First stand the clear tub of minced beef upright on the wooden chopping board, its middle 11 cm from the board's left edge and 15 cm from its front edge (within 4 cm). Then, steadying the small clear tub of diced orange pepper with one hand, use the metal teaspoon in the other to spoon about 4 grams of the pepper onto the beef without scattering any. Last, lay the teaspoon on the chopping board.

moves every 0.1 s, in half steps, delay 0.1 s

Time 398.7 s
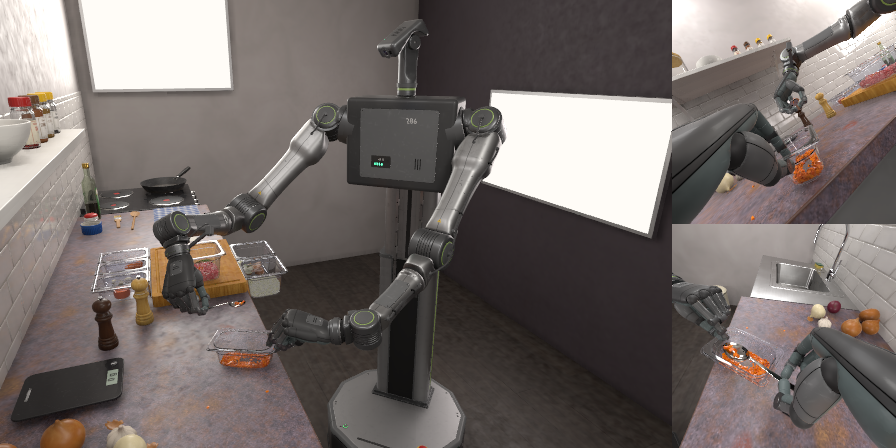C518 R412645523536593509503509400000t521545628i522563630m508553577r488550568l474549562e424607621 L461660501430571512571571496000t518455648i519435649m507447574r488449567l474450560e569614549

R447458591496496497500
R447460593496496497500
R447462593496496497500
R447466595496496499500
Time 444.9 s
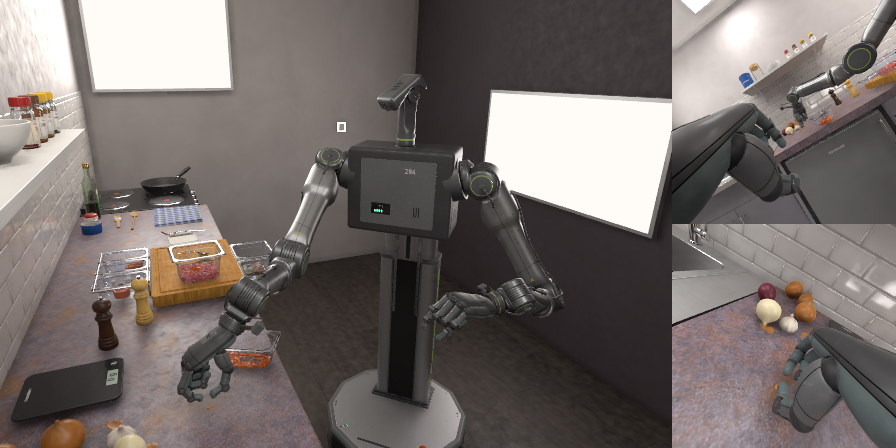C518 R427671462502598483414492449003t520541628i521572629m508552588r488548578l474547571e464630570 L564657511432571481566571526030t518477648i518411649m508448588r488452578l475453570e670670583

R500498500509454507500
R500496500509454507500
R498496502509454507500
R500496502509454507500
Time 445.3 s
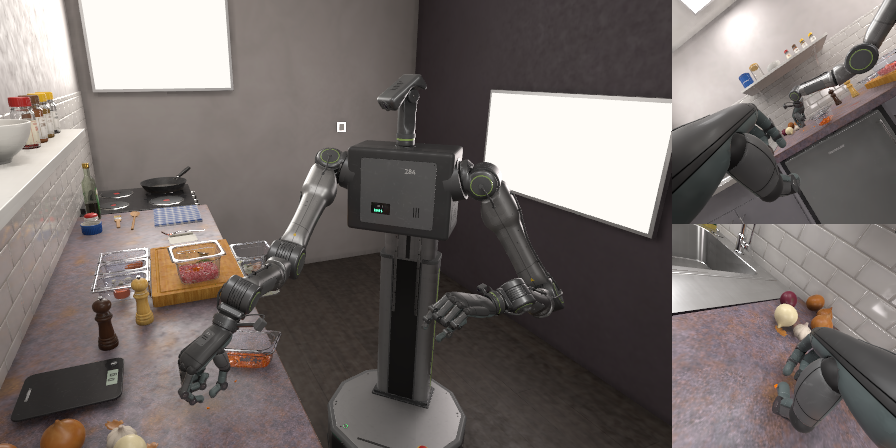C518 R427671462501599488431492428003t520541628i521572629m508552588r488548578l474547571e461630571 L564657511432571481566571526030t518477648i518411649m508448588r488452578l475453570e670670583

R500496502509454507500
R500496500509454507500
R500496502509454507500
R500498502509454507500
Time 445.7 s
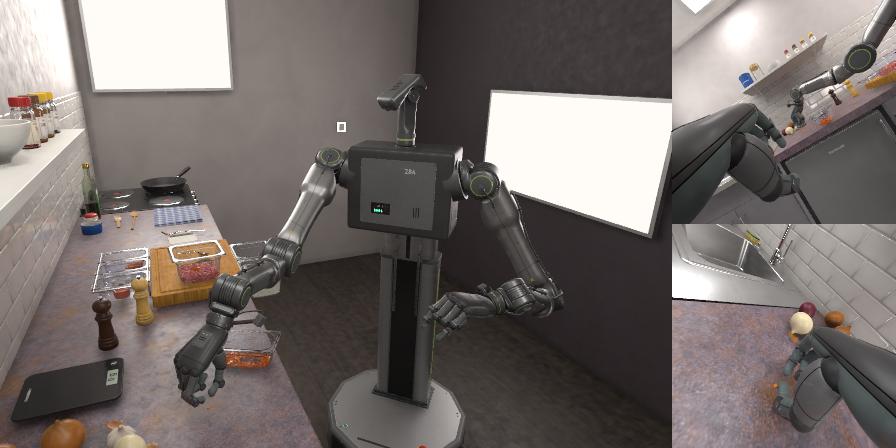C518 R427671462498600494452494412003t520541628i521572629m508552588r488548578l474547571e458628571 L564657511432571481566571526030t518477648i518411649m508448588r488452578l475453570e670670583

R500496502509456505500
R500498502509456505500
R500498502507456505500
R501510504505458505500
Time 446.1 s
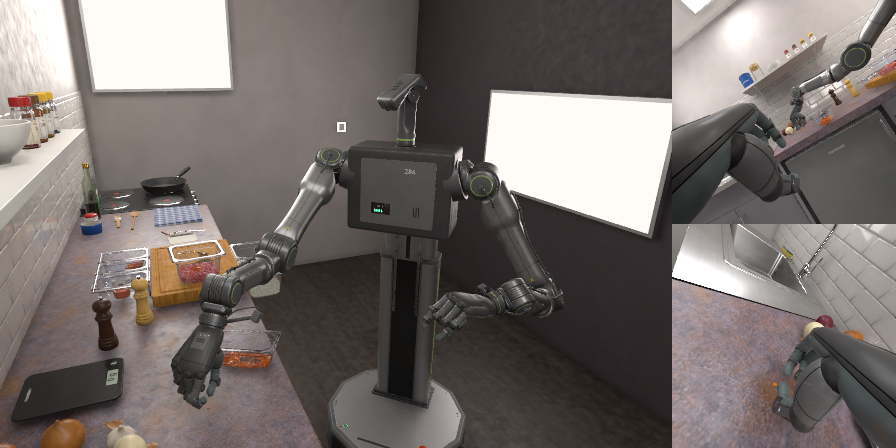C518 R427671461495600499476498403003t520541628i521572629m508552588r488548578l474547571e455623570 L564657511432571481566571526030t518477648i518411649m508448588r488452578l475453570e670670583

R500516502503462505500
R499522504502468502500
R499522504500474500500
R499514504
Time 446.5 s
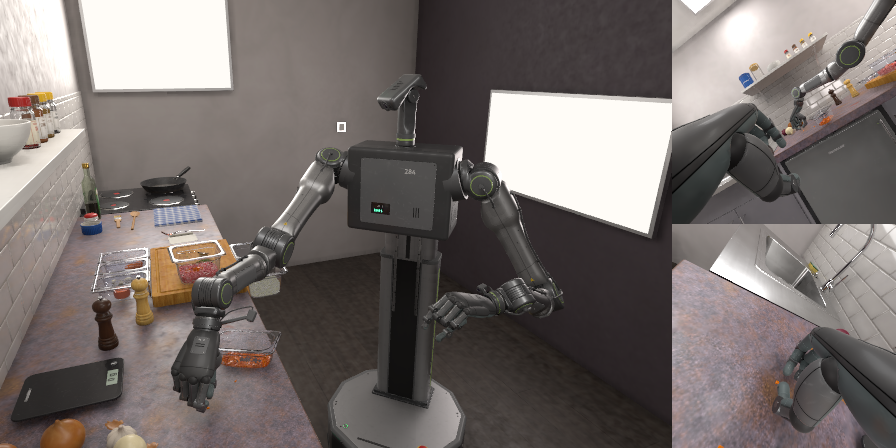C518 R427674461493600500497500400003t520541628i521572629m508552588r488548578l474547571e454618568 L564657511432571481566571526030t518477648i518411649m508448588r488452578l475453570e670670583

hold
R501502506
R501498506500498500500
hold
